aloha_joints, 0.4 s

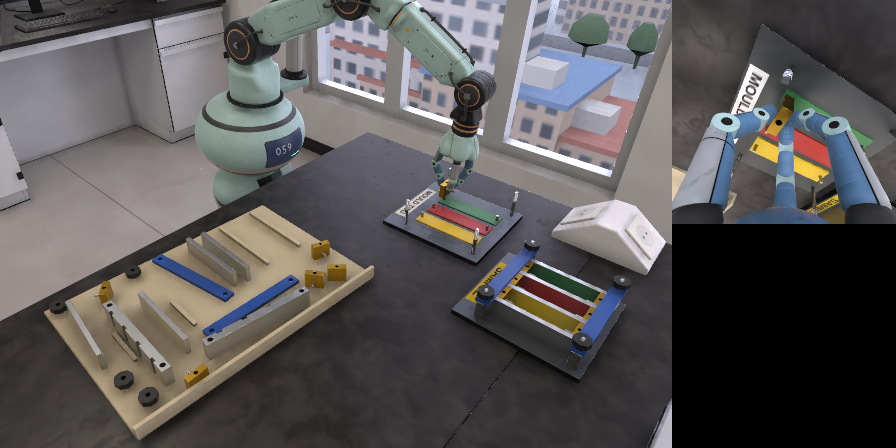R joints -7 56 65 -1 63 7, 610 76 65, -12 -2 -99, 99 1 -12, 9, tips 0 -17 147, 7 7 144, -8 7 144. Torso joints 322. Base. Camera 1137 -943 733, -54 61 -58, 75 66 0
[-0.124, 0.971, 1.127, -0.011, 1.092, 0.115, 0.06, 0.000, -0.017, 0.147, 0.007, 0.007, 0.144, -0.008, 0.007, 0.144, 0.322, 0.000, 0.000, 0.000]

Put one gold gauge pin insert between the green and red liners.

[-0.124, 0.978, 1.128, -0.011, 1.085, 0.115, 0.00, 0.000, -0.007, 0.143, 0.002, 0.001, 0.140, -0.004, 0.002, 0.141, 0.322, 0.000, 0.000, 0.000]
